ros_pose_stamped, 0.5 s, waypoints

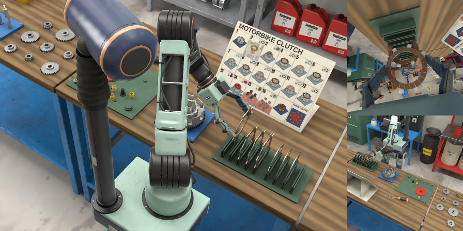R 441 -29 1033, 1 -78 -63, 100 3 -2, 123. Base. Camera -551 -352 2113, 59 36 -72, 56 -83 5
pose: {position: {x: 0.4405, y: -0.0294, z: 1.0332}, orientation: {x: 0.625, y: 0.651, z: -0.308, w: 0.301}}
gripper: {position: 0.1226}
base: {forward: 0.0000, left: 0.0000, turn_left: 0.000}

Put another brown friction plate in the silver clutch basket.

pose: {position: {x: 0.4466, y: 0.0234, z: 1.0569}, orientation: {x: 0.635, y: 0.726, z: -0.201, w: 0.171}}
gripper: {position: 0.1133}
base: {forward: 0.0000, left: 0.0002, turn_left: 0.000}
